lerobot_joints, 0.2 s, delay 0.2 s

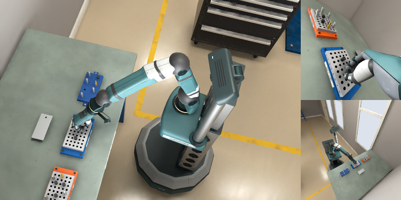R joints -38 14 106 23 0, 492 358 929, 0 0 -100, 79 62 1, 8, tips 15 35 124, 24 57 125, 7 58 125. Torso joints 476. Base. Camera 111 931 2451, 7 -48 -87, -94 -33 10
{"j1.pos": -38.1, "j2.pos": 14.1, "j3.pos": 105.5, "j4.pos": 23.0, "j5.pos": 0.2, "grip.pos": 8, "thumb_x.pos": 15.0, "thumb_y.pos": 34.8, "thumb_z.pos": 123.7, "index_x.pos": 24.1, "index_y.pos": 57.3, "index_z.pos": 125.3, "middle_x.pos": 6.7, "middle_y.pos": 58.0, "middle_z.pos": 125.2, "t1.pos": 476.1, "forward.pos": 0.0, "left.pos": 0.0, "turn_left.pos": 0.0}

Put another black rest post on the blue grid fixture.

{"j1.pos": -38.1, "j2.pos": 15.1, "j3.pos": 106.5, "j4.pos": 21.1, "j5.pos": 0.2, "grip.pos": 0, "thumb_x.pos": 15.8, "thumb_y.pos": 39.5, "thumb_z.pos": 122.5, "index_x.pos": 23.5, "index_y.pos": 54.6, "index_z.pos": 124.4, "middle_x.pos": 6.5, "middle_y.pos": 55.5, "middle_z.pos": 124.1, "t1.pos": 476.1, "forward.pos": 0.0, "left.pos": 0.0, "turn_left.pos": 0.0}
